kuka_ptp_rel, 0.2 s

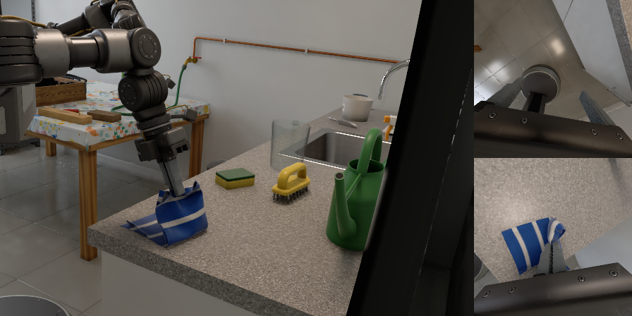R joints 136 71 -128 112 -83 -7 -87, 478 -552 94, 33 -22 -92, 50 -79 37, 3. L joints 119 -10 -104 90 -71 28 -169, 451 -70 99, 0 0 -100, 0 -100 0, 110. Torso joints 683. Camera 324 -1377 437, 30 90 -30, 95 -29 9

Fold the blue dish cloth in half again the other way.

R: PTP_REL {A1 -2.87, A2 -0.19, A3 -0.81, A4 8.98, A5 0.31, A6 -7.42, A7 9.32}
R: GRIP(4.7)
L: PTP_REL {A1 0.01, A2 0.18, A3 0.10, A4 0.32, A5 0.01, A6 -0.12, A7 0.16}
